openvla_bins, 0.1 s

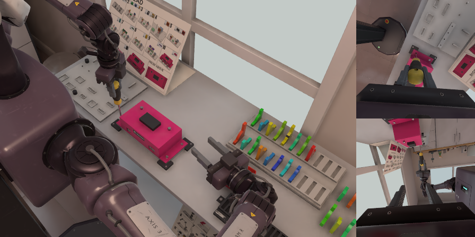R 71 79 970, -62 -57 54, -78 45 -43, 50. L -210 -97 1174, 1 63 77, 37 -72 59, 31. Base. Camera 1038, 0 -63 -77

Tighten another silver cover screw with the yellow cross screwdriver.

128 128 128 128 128 128 117 127 128 128 128 156 161 0 128 128 128
